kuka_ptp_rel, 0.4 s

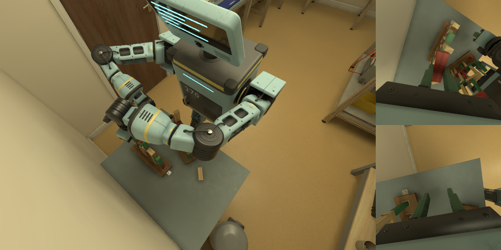R joints 111 42 -127 133 -105 77 2, 294 -236 111, 0 -25 -97, -100 -2 0, 44. L joints 114 -2 -90 73 -77 94 0, 444 -77 326, 0 0 -100, -96 -26 0, 24. Torso joints 507. Base. Camera 534 324 1009, -36 -34 -87, -65 76 -3

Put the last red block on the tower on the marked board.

R: PTP_REL {A1 0.01, A2 0.09, A3 -0.04, A4 0.06, A5 -0.07, A6 -0.02, A7 -0.02}
L: PTP_REL {A1 -0.54, A2 -1.42, A3 0.40, A4 -0.11, A5 -0.66, A6 0.14, A7 -8.34}
L: GRIP(15.0)
